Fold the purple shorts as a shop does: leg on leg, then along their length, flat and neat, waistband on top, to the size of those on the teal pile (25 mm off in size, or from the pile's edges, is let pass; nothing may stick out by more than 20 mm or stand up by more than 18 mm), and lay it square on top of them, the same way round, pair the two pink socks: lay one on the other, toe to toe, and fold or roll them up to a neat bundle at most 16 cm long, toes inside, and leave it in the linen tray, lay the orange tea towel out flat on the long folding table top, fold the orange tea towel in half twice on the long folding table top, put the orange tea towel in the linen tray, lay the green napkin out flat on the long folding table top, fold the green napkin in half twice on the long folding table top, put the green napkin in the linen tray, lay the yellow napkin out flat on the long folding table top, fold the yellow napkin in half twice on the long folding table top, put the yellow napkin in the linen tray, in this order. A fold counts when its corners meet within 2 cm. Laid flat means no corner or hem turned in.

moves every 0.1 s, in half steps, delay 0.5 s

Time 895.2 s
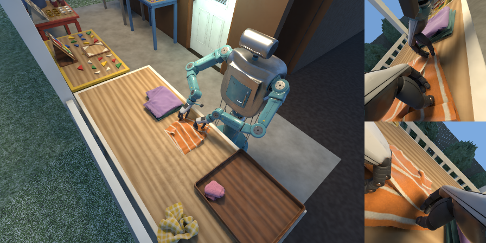C550 R514787498499600500415499447019t515530625i521563626m504563626e529734585 L543788474499600500599501485018t515470624i521437625m504437625e627736429

R538504523501520498500 L518502506500518500500t500495499i500503499
R540504523503518500500 L516500505500518500500t500499500
R540504523503518500500i501499499 L515502506500518500500t500501501i500499501
R542504521501518498500 L515502506500518500500t500502501m500500501
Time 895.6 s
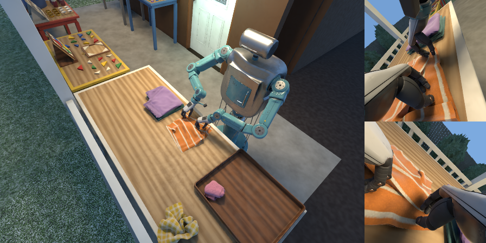C550 R521787503499600500409499459019t515530625i521563626m504563626e532737586 L547788476500600501596500473013t515466623i521439625m504438625e629735426

R536504519500516500500 L514502505501516498500t500503501i500498501
R528504513500512500500 L510504503501512498500
R517502508501508498500 L508504503500508500500t499503501
R508502503i499500500
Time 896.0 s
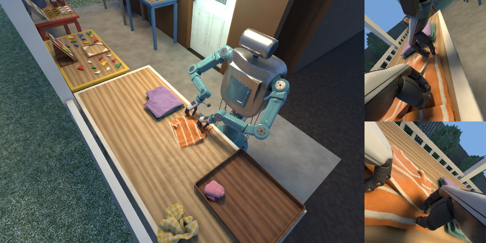C550 R529787508499600500404499472018t515530625i521563625m504563626e535741586 L550788477499600500592501460006t516462622i521442624m504440624e631733424

Li500498501
Lt500503501
hold
R500500500i500500501 L501502498
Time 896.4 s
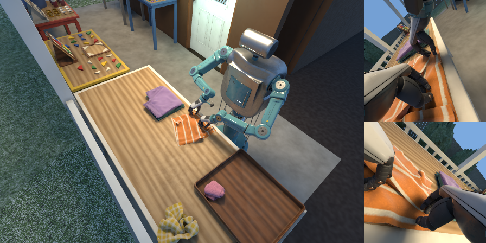C550 R535787511499600500402499481018t515530625i522563625m504563626e538744586 L552788478499600501588501452008t516464623i521442624m504440625e631732423

R500488500 L501492498
R498474499 L501482498
R485472486 L496480495
R471480476 L493488490t500503500i500497500m500497500
R458490466 L486494485
R455498463e485486474 L485500484
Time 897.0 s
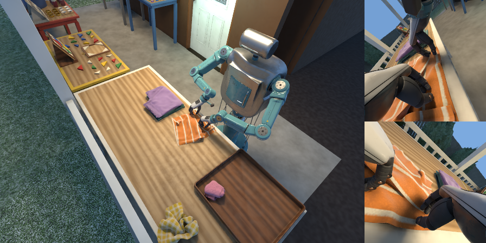C550 R535787511499600500402499481019t515530625i521563625m504563626e538744585 L552788478499600501588501452009t516465623i521441625m504440625e631732422

R466510475 L487510488
R484520488 L493518492
R495518496 L500516497
hold
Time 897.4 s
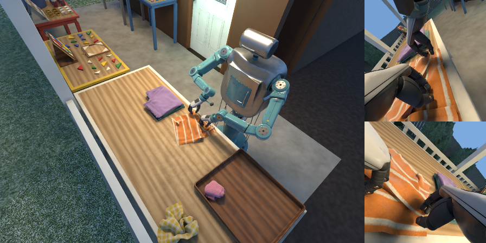C550 R531782508499600501402499481019t515530625i521563626m504563626e536743582 L552785476499600500588501452015t515468624i521438625m504438625e631730422

hold
hold
hold
L500502500
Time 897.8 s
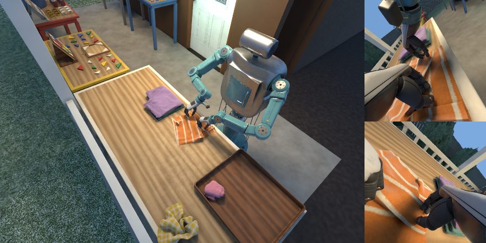C550 R525785503500600501402500481018t515530625i521563626m504563626e535742579 L549787474500600501588501452017t515469624i521437625m504437625e630730422

R500502500
R500504500i500501500 L500504500
hold
Ri501502500 L500504500
R500502500
Ri500502500
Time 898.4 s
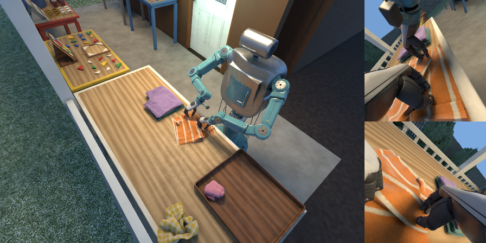C550 R525785503499600500402499481018t515530625i521563626m504563626e535742580 L550788474499600501588501452017t515469624i521437625m504437625e631730422

hold
R500502500
Lt500501501i501499501
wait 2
L500504500
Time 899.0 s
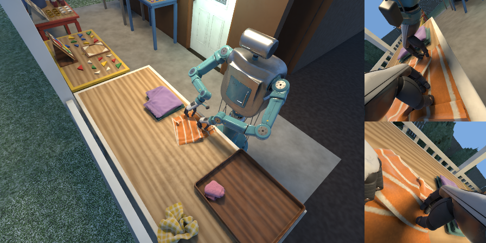C550 R525786503499600500402499481019t515530625i521563625m504563626e535742580 L550788474499600501588501452018t515470624i521437625m504437625e631731422

hold
R500502500 Li500498500
R503502502 L505504504
R508502506 L510504507t499501500
R514502511 L517502510
R519502514 L520502513t500501500i499499500
R521502516 L521504516
R518502516 L521504516
R518502516i500499501 L521502516t501501500
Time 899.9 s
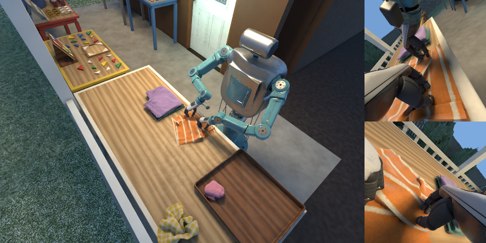C550 R526786504499600500402499481019t515530625i521564625m504563626e536742580 L550788475499600500588501452018t515469625i521436626m504437625e631731422

R519504514i500499500 L522502517
R519504514 L521504516i501500500
R519504514 L522504514i501501500
R516502512i500499500 L517502510
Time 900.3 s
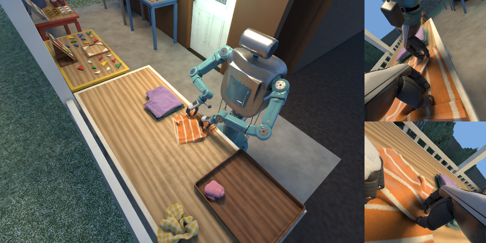C550 R530786507499600500402499481019t515530625i521564625m504563626e537743582 L554788477499600500588501452018t514469624i520436625m504437625e633732422

R511502508 L511502508
L506502505
R502502501 Lt501501500
hold
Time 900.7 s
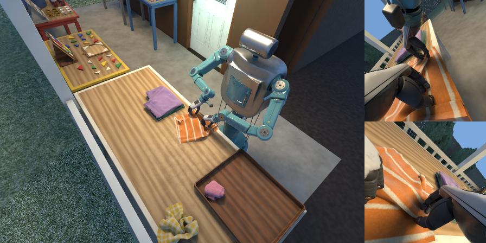C550 R534787510499600500402499481019t515530625i521564625m504563626e538744585 L558788481499600501588501452018t515469624i521436625m504437625e635734422

hold
R500488503
R499478504502498501500
R500478510497490508500
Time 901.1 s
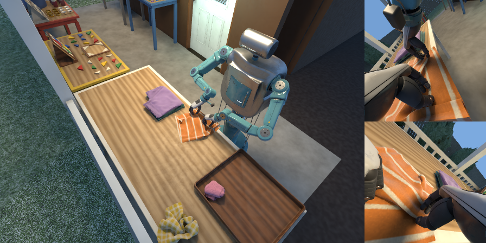C550 R535787511499600500402499481019t515530625i521563626m504563626e539745585 L560788482499600501588501452018t515470624i521437625m504437625e636734422

R502486514495482514500
R504494518494478518500
R505498516492474521500 Li500501500
R505500516492472521500 Lt500500501
R505500516490472520500
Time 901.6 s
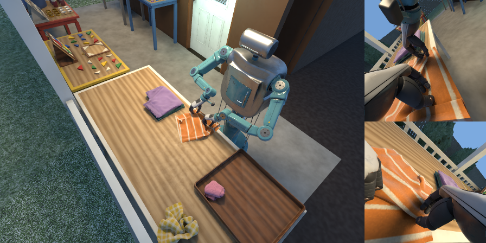C550 R535784512498600501402499480018t515530625i521563626m504563626e538744587 L560788482499600501588501452018t516470624i521437625m504437625e636734422

R506504512491476518500 Lt499500500
R507510508494480515500
R503518502497488508500
R500522503
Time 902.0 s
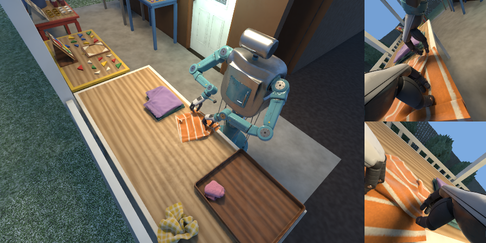C550 R536783515485599494408484464018t515530625i521563625m504563626e537741596 L560788482499600501588501452018t516470624i521437625m504437625e636734422

R499516502
R500506500500500500500e497498498
Li500500499
Ri500501500
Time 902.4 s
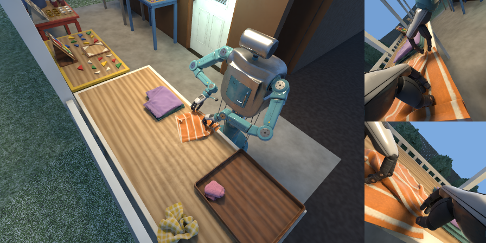C550 R537784517475596486418471451018t515530625i521563625m504563626e538738603 L560788482499600501588501452018t515470624i521437625m504437625e636734422

hold
hold
Rt499501500 Li500500501
Rt499501499
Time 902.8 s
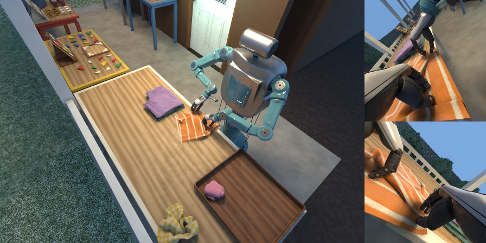C550 R537786517475596485418471450018t515530625i521563626m504563626e538738603 L560788482499600501588501452018t515470624i521437625m504437625e636734422

R500502500i500499500
Li500499500
R498502499t500499500
R498502499
hold
R500502500
hold
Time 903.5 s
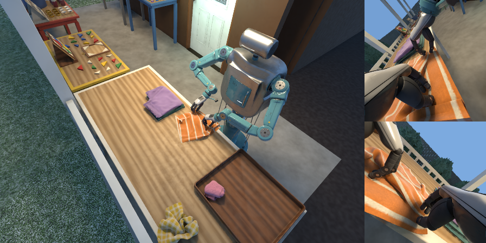C550 R537787517475596485418471450018t515531624i521564626m504563626e538738603 L560788482499600501588501452018t515470624i521438625m504437625e636734422

Rt501500501
Li500499501
hold
Rt501499500m501500499
Ri500500499 Li500498500
R502504501
R505502504m500500501
R508502506t501498501i500500501m499500501 Lt500501501
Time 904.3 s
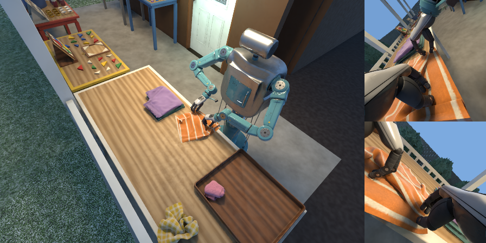C550 R536787517475596485418471450017t515531624i521563626m504563625e538738603 L560788482499600501588501452018t515470624i521437626m504437625e636734422

R510504507
R511504508t500497501
R513504510
R511506508t499495501
R508506506 Lt500502500
Rt499494501i500499499
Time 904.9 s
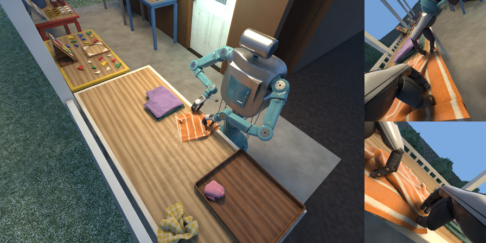C550 R537787518475596485418471450017t516532624i521564625m504563626e539739603 L560788482499600501588501452018t515469625i521437625m504437625e636734422

Rt499493501
Lt500502500
Rt498492501
hold
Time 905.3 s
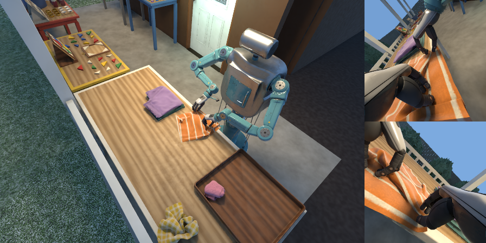C550 R540787519475596485418471450016t516533624i521564626m504563626e540739604 L560788482499600500588501452018t515469625i521436625m504437625e636734422

R500502503t498492501 L500498500
R500490503 L500484500
R499478502t499492501 L500470497502496501500t500501500i500500501
R498468499498496503500t499496501 L501460496502484507500t500499500i500501500
R496468495495494506500t501503500 L503458492503474512500
R496470489495492506500t501506500 L508462486505466514500
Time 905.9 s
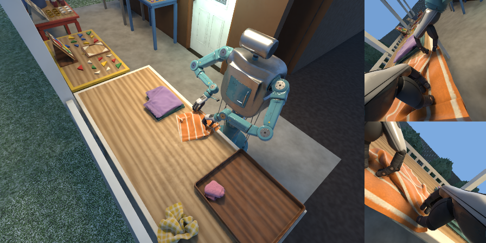C550 R540787519475596485418471450017t515532624i521563625m504563626e540739604 L560788482499600501588501452018t515470624i521436625m504437625e636734422

R495474484495492506500t501505499 L509468474505464514500
R493480480495492506500 L512476467504464515500
R492486477495492506500 L512482464502466514500
R493492480495494506500 L511490468502472511500
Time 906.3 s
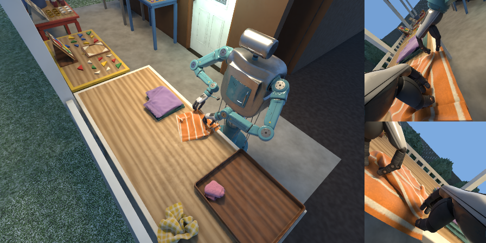C550 R540782519474595484420469449024t514524625i521563625m504563626e539738605 L560782481496600502591504458019t515471625i521436626m504437625e639734421

R494496485 L508496476501482508500
R498500493499498502500
L502500497500498500500
L500500500
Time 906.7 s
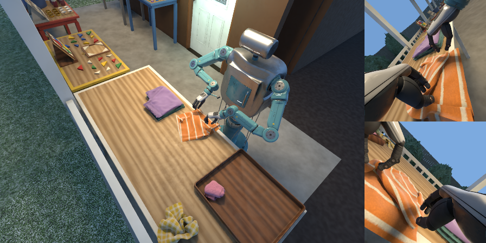C550 R538777516471593479424464446018t515530624i521563625m504563626e537737604 L562776476485599502597515483018t515470625i521437625m504437625e648737421

L500500500500500500500
hold
B495498500
B484493501
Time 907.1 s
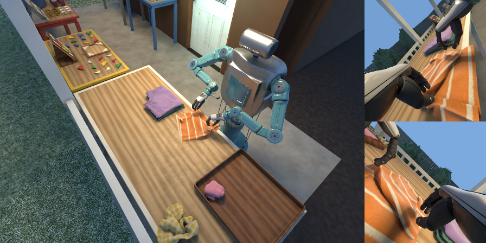C550 R537776513469592477426461445018t515530624i521563625m504563626e537737603 L563774471480598501598520494018t515470625i521437625m504437625e652738421

B470487502
B457482502
B450479502
B448478503
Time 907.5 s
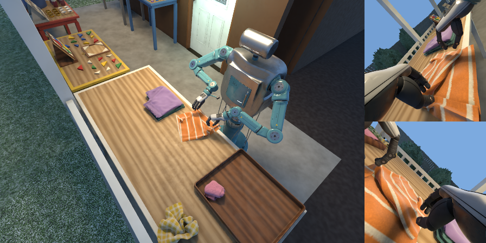C550 R538777513469592477426461444018t515530624i521563625m504563626e538737604 L564775472481598502598519494018t515470625i521437625m504437625e652738422

B451480503
B458483502
R498500499 B470487502
B484493501
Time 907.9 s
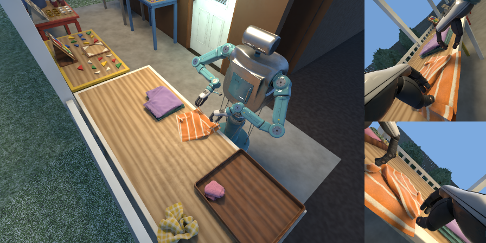C550 R547776528469592477427461444018t515530624i521563625m504563626e547737619 L574774487481598501598519495018t515470625i521437625m504437625e662738437

hold
hold
hold
hold
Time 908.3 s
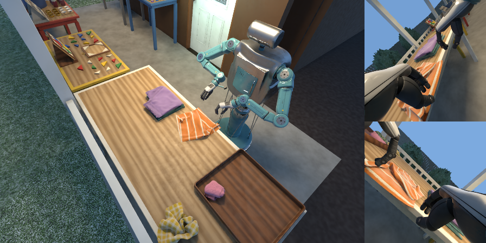C550 R558776545469592476427461444018t515530624i521563625m504563626e556737636 L585774504480598501598520495018t515470625i521437625m504437625e674738455

hold
hold
hold
R499502494499498502500t500494500i500507500m500506499 L503504492499494504500t500505500i500494500m500494500
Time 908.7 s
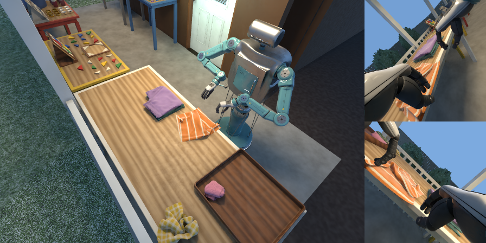C550 R558776545469592476427461444018t515530624i521563625m504563626e557737636 L585775504481598501598519496018t515470625i521437625m504437625e674739456

R500506487496496505500t500489500i500511500m500511499 L506508482497486510500t500511500i500489500m500489500
R498510479495494506500m500510500 L512514471495478516500
R498512476492494507500 L514516465496474519500
R498512473492492507500t500498500 L516518462496470522500
R498514473492492507500 L517518460495470524500
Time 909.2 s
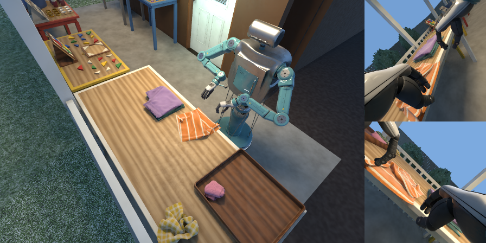C550 R558776546469592476427461443019t515530624i521563625m504563626e557737636 L585775504480598501598520496018t515470625i521437625m504436625e675739456

R496512472493492510500 L516518462493470522500
R498512473493494510500 L513518462494470521500
R499514472491492508500 L513516462494470521500
R498514473492492507500 L512516464493472522500
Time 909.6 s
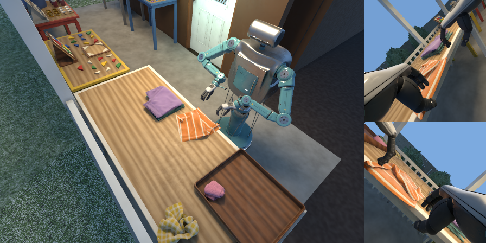C550 R558778541466590471431456442040t515520624i521574625m504574625e558739634 L587777498469595494594531511039t515480625i521426625m504426625e685743460

R497510478495494506500 L510512473494478518500e520514523
R496506485496496505500 L507510480496484512500
R499504492 L504504488498492506500
hold
